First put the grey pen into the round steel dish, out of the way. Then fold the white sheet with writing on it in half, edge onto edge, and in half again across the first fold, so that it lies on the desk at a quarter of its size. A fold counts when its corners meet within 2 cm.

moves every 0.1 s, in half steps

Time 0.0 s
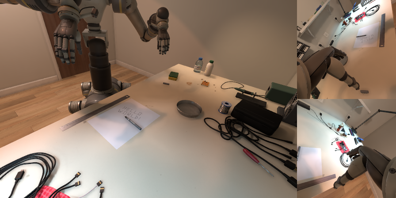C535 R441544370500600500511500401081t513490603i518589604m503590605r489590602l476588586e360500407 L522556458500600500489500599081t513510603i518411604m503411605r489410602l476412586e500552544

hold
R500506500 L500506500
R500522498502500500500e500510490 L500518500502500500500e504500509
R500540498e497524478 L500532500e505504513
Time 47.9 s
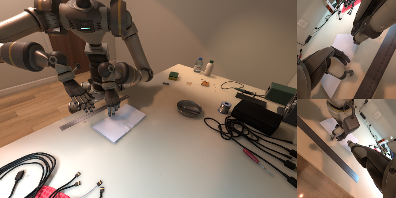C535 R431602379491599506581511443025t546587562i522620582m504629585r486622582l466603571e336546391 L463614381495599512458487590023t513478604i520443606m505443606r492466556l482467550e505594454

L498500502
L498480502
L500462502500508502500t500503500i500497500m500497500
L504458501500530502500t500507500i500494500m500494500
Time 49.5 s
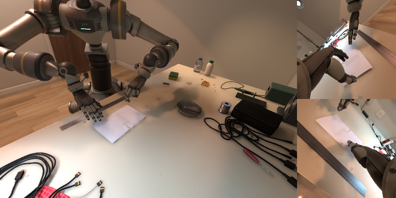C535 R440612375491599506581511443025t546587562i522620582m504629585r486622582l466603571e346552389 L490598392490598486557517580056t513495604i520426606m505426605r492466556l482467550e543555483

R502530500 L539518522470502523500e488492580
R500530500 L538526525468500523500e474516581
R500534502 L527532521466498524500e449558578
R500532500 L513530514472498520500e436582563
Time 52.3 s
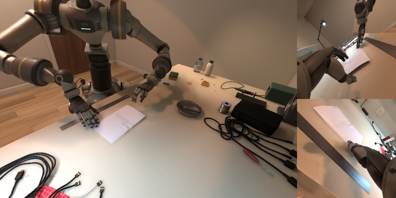C535 R436618372492600505581509442026t546587562i522620582m503631583r485623580l466603571e343555392 L496605396471587460550550571056t513495604i520426606m505426605r492466556l482467550e532566504

R507492494
R507480494m501494506
R503472497
R508472510500496500500m500501499e504478491
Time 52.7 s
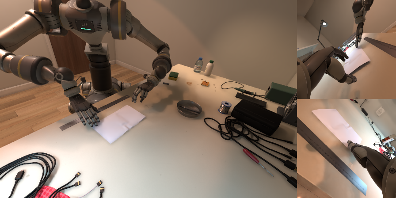C535 R437615372492599506581510442023t546587562i522620582m504625589r485623580l466603571e344553390 L496605396471587460550550571056t513495604i520426606m505426605r492466556l482467550e532566504

R518480525500488500500m500503497e510482492
R527490541500482500500m499504496
R532498556502480502500
R529506557500480502500
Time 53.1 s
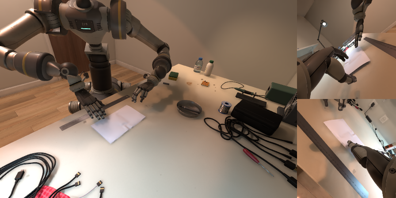C535 R442612380491599505587510452024t546587562i522620582m504628586r485623580l466603571e347551389 L496605396471587460550550571056t513495604i520426606m505426605r492466556l482467550e532565504

R523508550500480500500
R515516532500484500500
R507524515
R497528505
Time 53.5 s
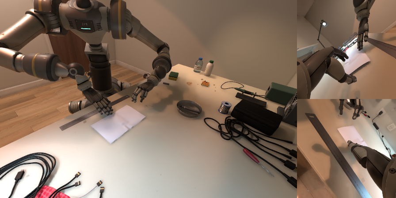C535 R445615387490599504592511462025t546587562i522620582m503629586r485623580l466603571e351554389 L496605396471587460550550571056t513495604i520426606m505426605r492466556l482467550e532565504

R491524504
R490516502
R494508501
Rm501498503
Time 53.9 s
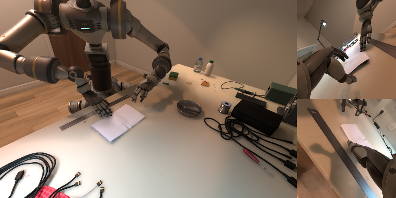C535 R444618388491600503592510462026t546587562i522620582m503631582r485623580l466603571e349555390 L496605396471587460550550571056t513495604i520426606m505426605r492466556l482467550e532565504

Rm501497504
Rm501496505 Lt500498500i500499500
Rm500495506 L493504504t500496500i500503500m500504500
Rm500495506 L481508508498502500500i500501500m500501500l501500499
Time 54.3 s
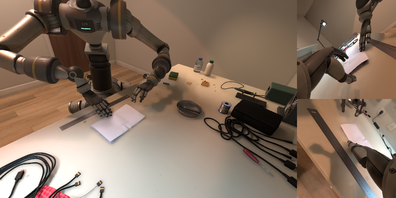C535 R444618388491600503592510462026t546587562i522620582m504631583r485623580l466603571e349555390 L495605396471587460550550571053t513493604i520427606m505428605r492466556l482467550e532566504

R498504500502500502500m500494506 L466512511t500496500m500502500r500500498l501500498
Rm500494507 L456518513500502498500t500499500i500501500m500502500r500500499l501500500
L450520513500504498500t500498500i500501500m500501500
Rm500493507 L446520507500504500500t500497500m500502500r500500499l500500499
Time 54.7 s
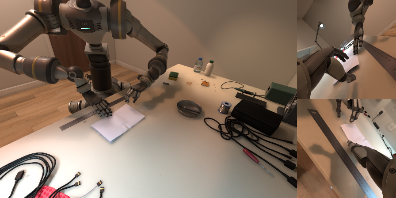C535 R444618388491600503592509462026t546587562i522620582m504631583r485623580l466603571e349556390 L485609399470587460552550569049t513491604i520428606m505430605r492466555l483467550e531567505

Rm500493508 L453516498500504500500t499500500i500502500m500501500r500500501l500500501
L463510489t500501500
Rm500493508 L474506485500502500500l500500501
Rm500492508 L482504483t500501500
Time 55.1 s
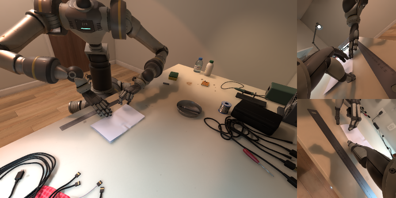C535 R444618388492600503592509462025t546587562i522620582m504630584r485623580l466603571e349556390 L478611397470587460553550568048t513491604i520430606m505430605r492466556l482467550e531570501

L486502483e500512480
L488502482
Rm501492508 L490502484
R498504500
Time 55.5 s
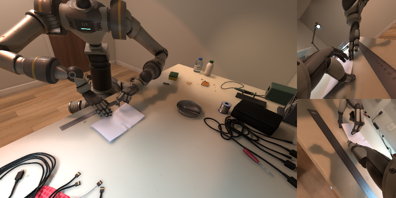C535 R444618388492600503592509462025t546587562i522620582m504629585r485623580l466603571e349556390 L476611394470587460553550568048t513490604i520430606m505430605r492466556l482467550e530573497

Rm501492509 Lt500501500
hold
Lt500502500
R498508500 L503500497
R496510501 L507500492
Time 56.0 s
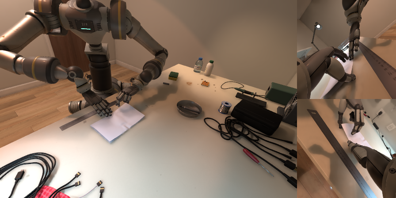C535 R444618388492600503592508462025t546587562i522620582m504629585r485623580l466603571e348556390 L476611393470587460553550568048t513491604i520430606m505430605r492466556l482467550e530573497

R494512501 L515500485
Rm500491508 L524500479
Rm500491509 L531500473
L535500470
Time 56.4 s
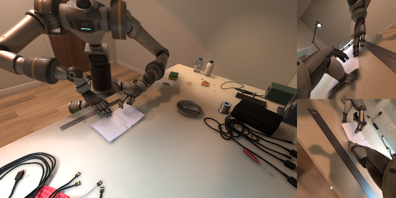C535 R444619388493600503592508462025t546587562i522620582m504630584r485623580l466603571e348556390 L481611389470587461553550568049t513491604i520430606m505430605r492466556l482467550e532572494

Rm500490510 L535500470
L533500473
Rm500489511 L524500479
Lt499500500
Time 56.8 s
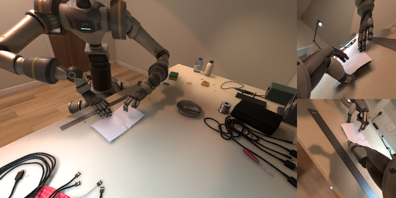C535 R444619388493600503592508462025t546587562i522620582m504630584r485623580l466603571e348556390 L487611384470587460553550568049t513492604i520430606m505430605r492466556l482467550e532573490

Rm500489511
L500500500
Rm500488512 Lt500499500
Lt500496500i500503500m500503500
L502498500500502500500i500501500m500502500r500500499l500500499
L502496500t500496500i500501500r500500498l500500498
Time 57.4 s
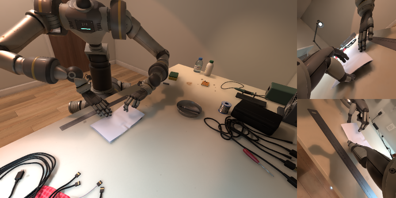C535 R444619388493600503592508462025t546587562i522620582m504630585r485623580l466603571e348556390 L487611384469587460554550568045t512489604i520432606m505432605r492466556l482467550e532573490

Rm500488512 L502496500500502500500i500502500m500502500r500499500l501500500
L500496502t500496500i500505500m500505500r500500501l500500501
Rm500487512 L500496502t500496500
L500496500t500496500i500505500m500505500
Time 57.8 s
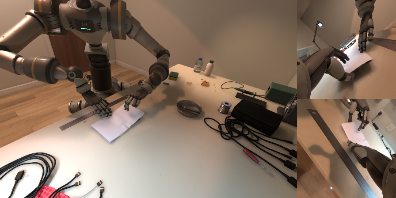C535 R444618388493600503592508462025t546587562i522620582m504629585r485623580l466603571e348556390 L487610384469587461554550568037t513485604i520435606m505436605r492466556l482467550e532572490

L500496500t500496500i500506500m500505500
L500496500t500496500i500506500
L500496500t500496500i500506500m500505500
L502496500t500494500i500506500m500504500
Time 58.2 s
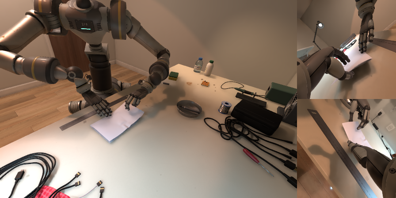C535 R444618388493600503592507462025t546587562i522620582m504629585r485623580l466603571e348556390 L487609384469587461554550567027t513481604i520442606m505441605r492466556l482467550e533572490

L502496502t500496500i500506500m500505500
Lt500494500i500506500m500505500
L500498500i500506499m500505500
Rm500488512 L500496500t500496500i500507499m500505500
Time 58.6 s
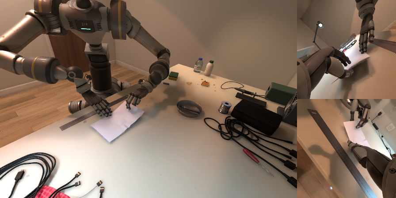C535 R444618388493600503592507462025t546587562i522620582m504629585r485623580l466603571e348556390 L488608384469587461554550567014t513475604i520449606m505447605r492466556l482467550e533571491

L502496500t500496500i500506500m500505500
L502498500t500496500m500505500
Lt500495500i500505500m500505500
Rm500489511 L500500500t500495500i500506499m500505500
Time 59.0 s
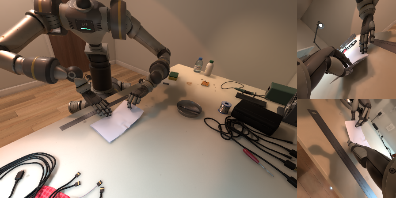C535 R444618388493600503592507462025t546587562i522620582m504629586r485623580l466603571e348556390 L488607385469587461554550567004t513471605i520455606m505453605r492466556l482467550e533571491

Rm500487511 Lt500495500i500506499m500505500
Rm500489511 Lt500495500i500505499m500505500
Rm500487511 Lt500494500m500505500
Lt500493500m500505500
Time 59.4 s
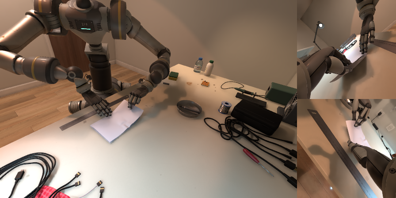C535 R444618388493600503592507462025t546587562i522620582m504629586r485623580l466603571e348556390 L488607385469587461554550567000t513468606i522459605m505458606r492466556l482467550e533571491

Lt500493499m500502499
Rm500488511 Lt500491497i498505498m500504497r500500499l501500499
Rm500487511 Lt500490497m500506497r500500498l501500498
Rm500487512
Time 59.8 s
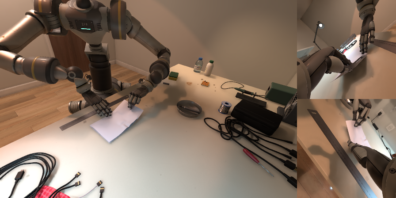C535 R444618388493600503592507462024t546587562i522620582m504628586r485623580l466603571e348556390 L488607385469587461554550567000t513468606i522459605m506458606r492466555l482467550e533571491

Lm499506498r500500498l500500498
Rm500488512
Rm500487512 Lr500499498
Rm500488512 Ll500499499
R498508500m500488511
R504498499
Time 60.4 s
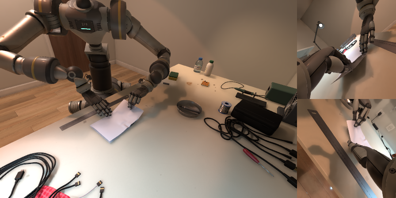C535 R444618388493600503592507462024t546587562i522620582m504628586r485623580l466603571e348556390 L488607385469587461554550567000t513468606i522459605m506458607r492466552l482466547e533571491

R509488496
R507476496
R499470494501504504500m500494505
R485474479500518502500m500502498
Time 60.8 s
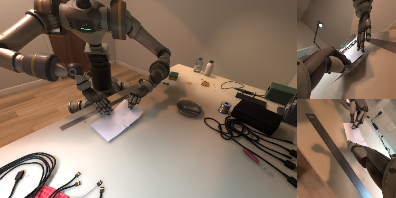C535 R445614387491600504591510461019t546587562i522620582m504617596r485623580l466603571e349553389 L488607384469587461554550567000t513468606i522459605m506458607r492466552l482466547e534571491

R471486461500530502500m500507494
R468500454502536500500m500509492
R470512455502534500500m500508493
R482524473500520500500m500505495
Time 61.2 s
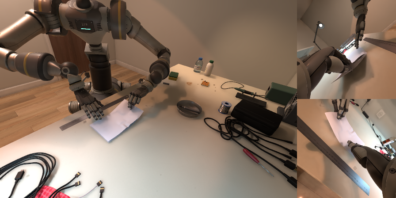C535 R439613378492599507579510440023t546587562i522620582m504627588r485623580l466603571e345553390 L488607385469587461554550567000t513468606i522459605m506458607r492465552l482466547e534571491

R492532493
R491534508m500502497
R488528511m500502497
R490520508
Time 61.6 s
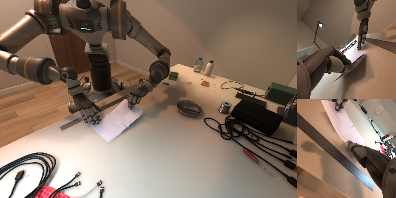C535 R437618378493600506578509438026t546587562i522620582m504631584r485623580l466603571e343557392 L488607385469587461554550567000t513468606i522459605m506458607r492466552l482466547e533571491

Rm499500500
Rm500499501
Rm500498502
Rm500497503 L498498498503500497500
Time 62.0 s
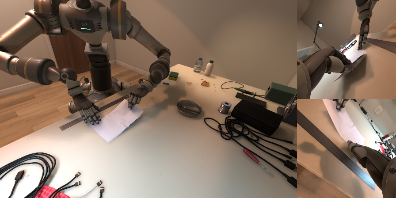C535 R436619378494600505578508438026t546587562i522620582m504632581r485623580l466603571e343557393 L488607385469587461554550568000t513468606i522459605m506458607r492466552l482466547e533571491

Rm500497503 L495488495512502491500
Rm500496503 L490476490521502483500
Rm500496503 L484466483526500478500
Rm500496503 L480464476528500478500
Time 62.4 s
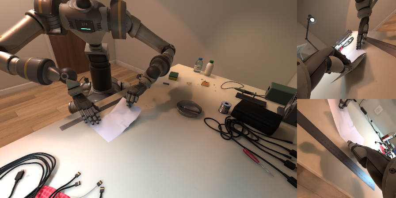C535 R436619378494600505578508438026t546587562i522620582m504632582r485623580l466603571e343557393 L486603383479594473560534573000t513468606i522459605m506458607r492465552l482466547e540563482

Rm500497502 L477468470528500478500
Rm500497501 L474474467526500478500
Rm500498501 L470480463526500478500
Rm500497501 L467486462528500478500
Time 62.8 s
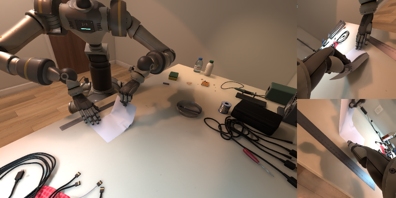C535 R436619378493600505578508438027t546587562i522621581m504633580r485623580l466603571e343557393 L481598377495600493563509577000t513468606i522459605m506458607r492465552l482466547e537567464

Rm500496503 L467490460528500478500
Rm500494506 L467494460528500478500
L467500460526502478500
Rm500495507 L465506460526502478500
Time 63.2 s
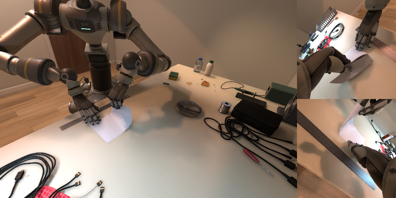C535 R436619378493600505578509438026t546587562i522621581m503631580r485623580l466603571e343557393 L475596369512598513563483576000t513468606i522459605m506458607r492465552l482466547e527571442

Rm500494508 L465510462528500478500
Rm500494509 L467514462528500476500
Rm500493509 L467518462526502476500
Rm500494508 L470522463526502478500
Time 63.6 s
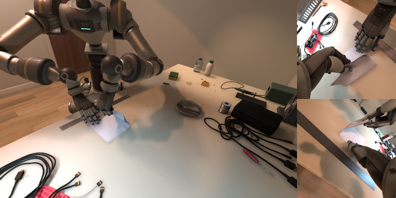C535 R436619378494600505578508438026t546587562i522620582m503631582r485623580l466603571e343557393 L468599361528590532558457569000t513468606i522459605m506458607r492465552l482466547e514569423

Rm501492509 L471526467526502478500
Rm501492510 L473528469526500478500
Rm501491510 L478528474526500478500
Rm500491510 L486524481523502481500i497504499
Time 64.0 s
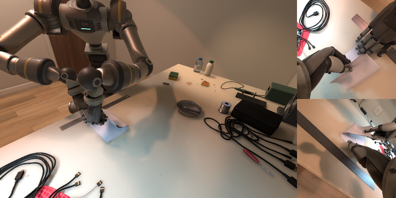C535 R436619378494600505578508438026t546587562i522620582m504631583r485623580l466603571e343557393 L463604356542576549549435558000t512468606i522459605m506458607r492465552l482466547e499566411

Rm500491510 L494514491514502487500t500494498i498500500m500501498r500500501l500500501
Rm500491510 Lt500501499i499494501m500494499r500500502l500501502
Rm500490510 Lt500505498i499489500m499490498l500501503
Rm500490510 Li500488501m499490499r500500502
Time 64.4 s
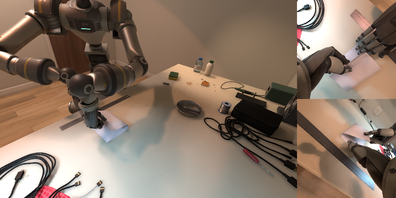C535 R436619378494600504578507438025t546587562i522620582m503630584r485623580l466603571e342557393 L462605355547570553546429553001t512469605i520456606m506454606r492466553l482467549e495564408

Rm501490510 L500502498i500490500m499494499
Rm500490511 Li500496499m500498500
Rm500489511 Li500500499r500501501
L500504498498500502500
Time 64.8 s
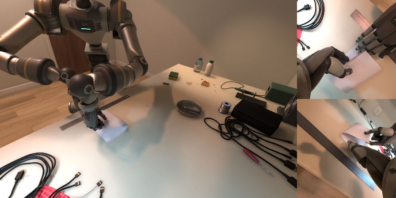C535 R436619378494600504578507438025t546587562i522620582m503630585r485623580l466603571e342557393 L462605355547570553546429553012t512473604i520448605m505448605r492466555l482467550e495564408

Rm501489511 L494516491490500510500
L489528486481500516500t500503500i500498500m500498500
Rm501489511 L491526488476500520500
Rm501488511 L494520491474500524500i500497500m500497500
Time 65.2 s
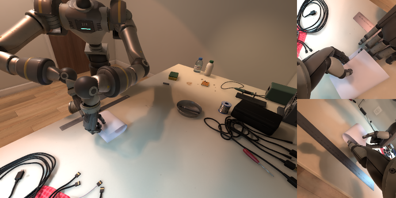C535 R436619378495600504578507438025t546587562i522620582m504630585r485623580l466603571e342557393 L460610352539581544553441561016t512475604i520447605m505447605r492467555l482467550e497568411

L497514495472500524500t501503500i500497500m500497500
L497510497470500525500
Rm500488512 L497508497470500525500t500504500i500496500m500497500
L500506498472500524500t500502500i500498500
